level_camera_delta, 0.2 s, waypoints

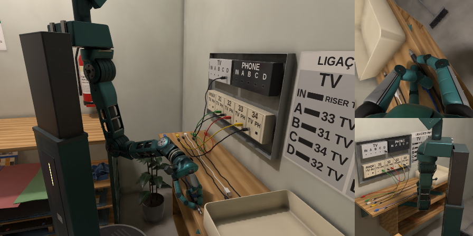R 68 474 575, 36 71 -60, -36 70 61, 25, tips 0 30 106, 14 8 152, -14 8 152. Base. Camera 493, 0 30 95, 100 -1 0

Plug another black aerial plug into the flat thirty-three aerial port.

R500504500501500500495t500500500i494496501m508496501
